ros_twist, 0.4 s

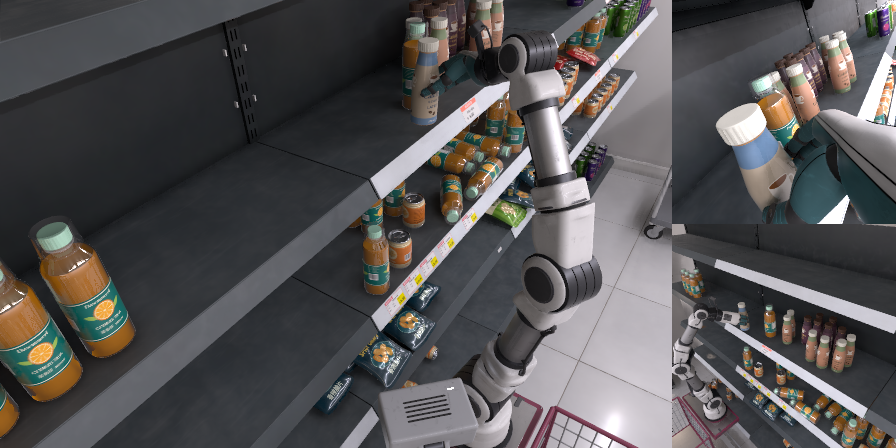R 525 -265 518, 78 26 -57, 32 -95 0, 46, tips 15 16 124, 21 77 126, 4 76 125, -12 69 121. Camera 45 597 916, 54 -59 -60, -78 -62 -9

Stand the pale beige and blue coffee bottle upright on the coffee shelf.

twist: {linear: {x: 0.141, y: 0.022, z: -0.047}, angular: {x: -0.01, y: 0.01, z: -0.09}}
gripper: {position: 0.031}
thumb: {thumb_x: 0.000, thumb_y: 0.000, thumb_z: 0.000}
index: {index_x: 0.000, index_y: 0.000, index_z: 0.000}
middle: {middle_x: 0.000, middle_y: 0.000, middle_z: 0.000}
ring: {ring_x: -0.001, ring_y: 0.003, ring_z: 0.001}
